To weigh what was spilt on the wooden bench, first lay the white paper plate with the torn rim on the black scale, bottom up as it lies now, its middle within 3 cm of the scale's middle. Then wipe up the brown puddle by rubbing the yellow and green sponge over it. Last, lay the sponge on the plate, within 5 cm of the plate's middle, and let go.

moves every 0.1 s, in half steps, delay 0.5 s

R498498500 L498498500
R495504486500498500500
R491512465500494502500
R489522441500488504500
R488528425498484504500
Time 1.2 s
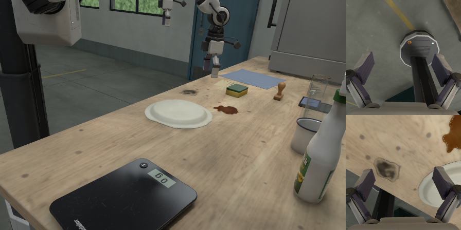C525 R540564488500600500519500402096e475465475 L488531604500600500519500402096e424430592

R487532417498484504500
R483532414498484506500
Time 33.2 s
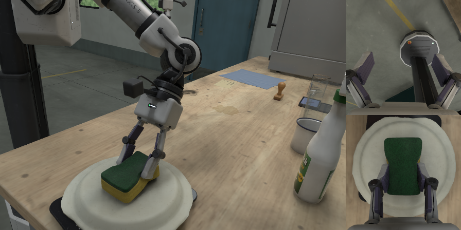C525 R488571339470582451415500553045e441481383 L488532604500600500519500402096e425430592

R496496504
hold
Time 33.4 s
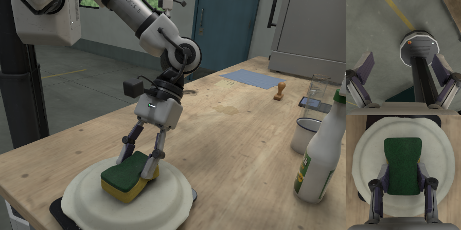C525 R488571339470582452415500553045e442481383 L488531604500600500519500402096e425430592

hold
hold
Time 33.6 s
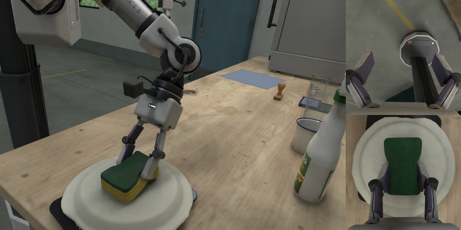C525 R488571339470582452415500553045e442481383 L488531604500600500519500402096e425430592

R496496502500500500540
R496496502500500500540
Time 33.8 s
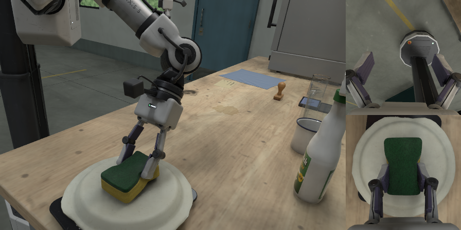C525 R488571340470582452415500553045e442481383 L488531604500600500519500402096e425430592

R496496502500500500540
hold
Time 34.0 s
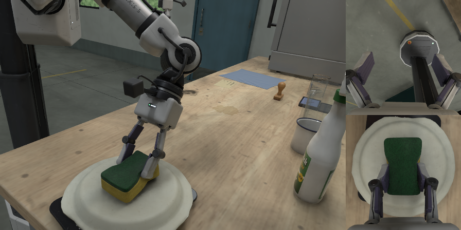C525 R488571340470582452415500553045e442481383 L488531604500600500519500402096e425430592

hold
hold
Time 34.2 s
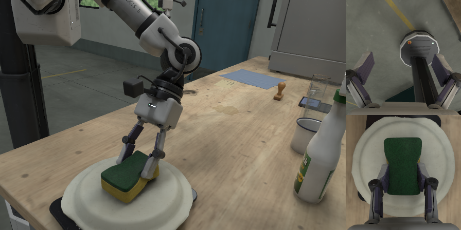C525 R488571340470582452415500553045e442481383 L488531604500600500519500402096e425430592

R500486506
R505466514
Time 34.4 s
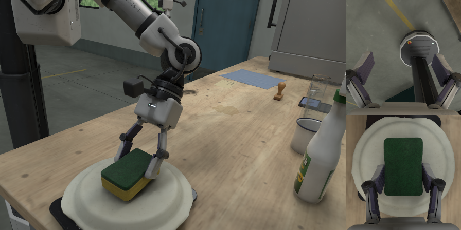C525 R488571340470582452415500553082e442481383 L488531604500600500519500402096e425430592

R508446521
R510434525
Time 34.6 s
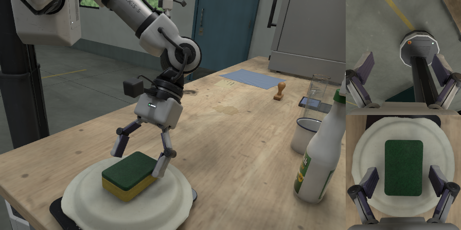C525 R488571340470582452415499553086e442481383 L488531604500600500519500402096e425430592

R510422527
R512414531
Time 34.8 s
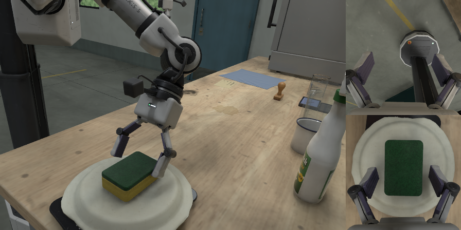C525 R488570340469582452415499553086e442481383 L488531604500600500519500402096e425430592

R510418529
R508434523
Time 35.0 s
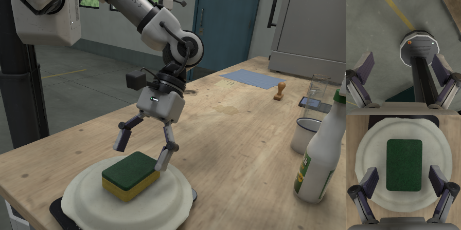C525 R489567341470582452415500553086e441480383 L488531604500600500519500402096e425430592

R503458514
R500480506
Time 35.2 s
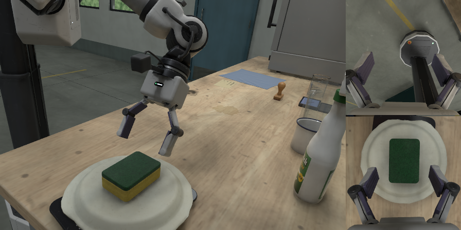C525 R491560344470582452415500553086e440477383 L488531604500600500519500402096e425430592

hold
hold
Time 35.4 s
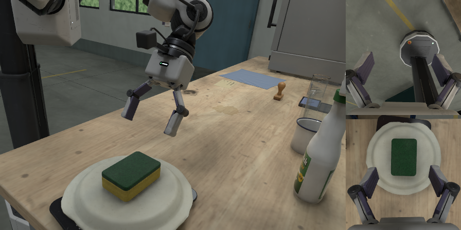C525 R493551347470582451415500552086e438473384 L488531604500600500519500402096e425430592

R496496502
hold
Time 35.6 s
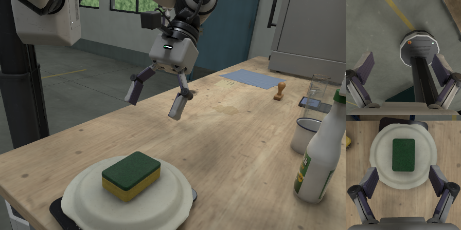C525 R494545349470582452415500553086e438469385 L488531604500600500519500402096e425430592

hold
hold
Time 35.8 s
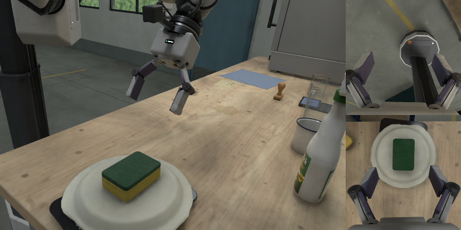C525 R494544349470582452415500553086e438468386 L488531604500600500519500402096e425430592

hold
hold
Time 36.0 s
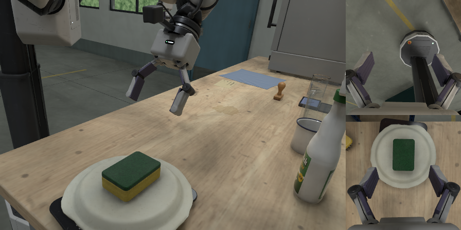C525 R494544349470582452415499553086e438468386 L488531604500600500519500402096e425430592

hold
hold
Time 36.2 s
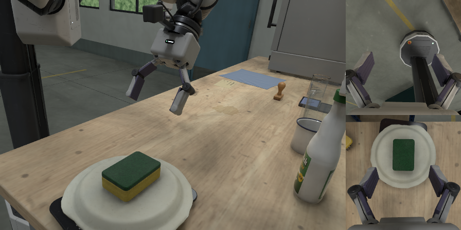C525 R494544349470582452415500553086e438468386 L488531604500600500519500402096e425430592

hold
hold
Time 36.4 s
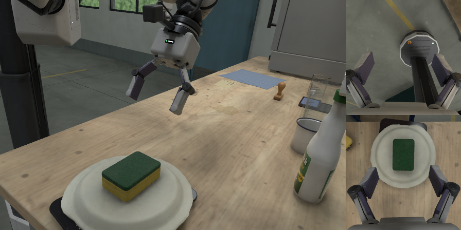C525 R494544349470582452415500553086e438468386 L488531604500600500519500402096e425430592

hold
hold
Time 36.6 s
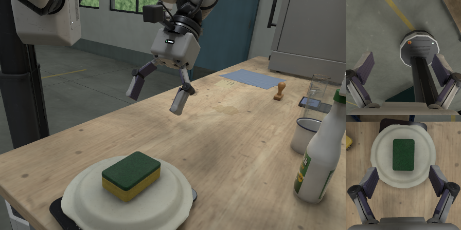C525 R494544349470582452415499553086e438468386 L488531604500600500519500402096e425430592

hold
hold
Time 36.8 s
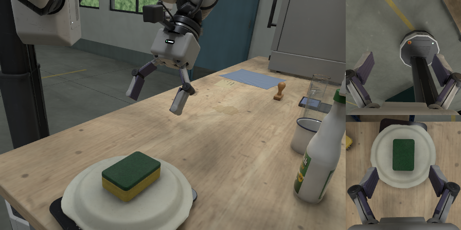C525 R494544349470582452415500553086e438468386 L488531604500600500519500402096e425430592

hold
hold
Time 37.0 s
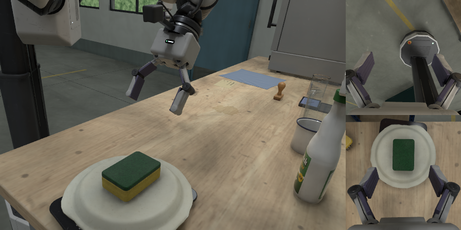C525 R494544349470582452415500553086e438468386 L488531604500600500519500402096e425430592

hold
hold
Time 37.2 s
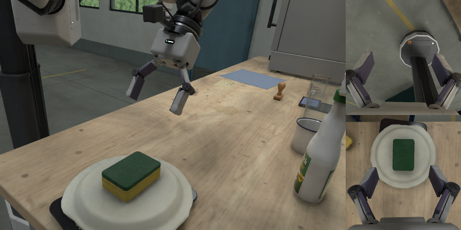C525 R494544349470582452415500553086e438468386 L488531604500600500519500402096e425430592

hold
hold
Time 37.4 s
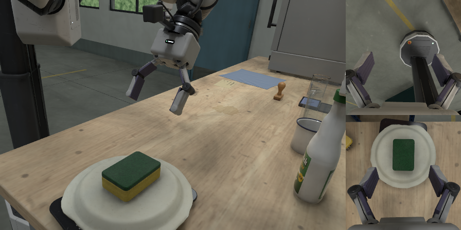C525 R494544349470582452415500553086e438468386 L488531604500600500519500402096e425430592

done
